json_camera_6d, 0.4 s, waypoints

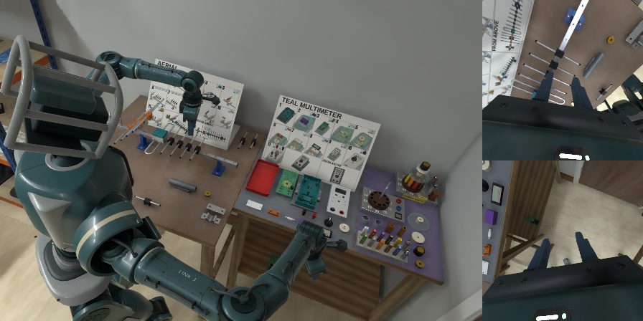R 210 324 1018, 17 64 75, 23 71 -66, 49. L -188 -122 1294, -12 69 71, -8 71 -70, 36. Base. Camera 1056, 11 -70 -71
{"right": {"position": [0.210, 0.324, 1.018], "rotation": [0.959, -0.281, 0.029, 0.228, 0.711, -0.665], "gripper": 0.049}, "left": {"position": [-0.188, -0.122, 1.294], "rotation": [0.989, 0.143, 0.026, -0.084, 0.706, -0.703], "gripper": 0.036}, "base": [0.000, 0.000, 0.000]}

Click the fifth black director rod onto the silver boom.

{"right": {"position": [0.225, 0.332, 1.037], "rotation": [0.937, -0.345, -0.047, 0.228, 0.711, -0.665], "gripper": 0.030}, "left": {"position": [-0.196, -0.168, 1.232], "rotation": [0.983, -0.025, 0.184, 0.146, 0.715, -0.684], "gripper": 0.036}, "base": [0.000, 0.000, 0.000]}
